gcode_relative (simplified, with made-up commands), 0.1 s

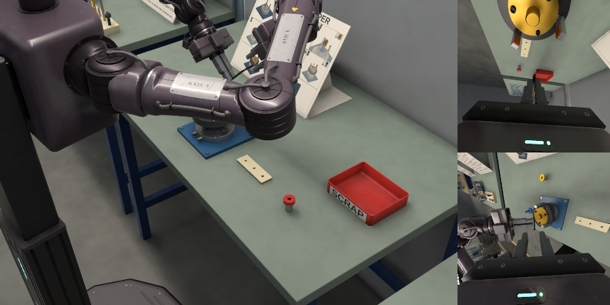R 484 -185 301, 0 71 -70, 0 -70 -71, 24. L 478 -91 221, 0 -70 -71, 100 0 0, 4. Base. Camera -332 -1035 963, 50 60 -63, 74 -67 -4

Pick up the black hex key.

T1 G91 G1 X-0.4 Y0.8 Z0.3
T2 G91 G1 X-0.4 Y0.8 Z0.2 A0.0 B0.0 C0.0 S0.4
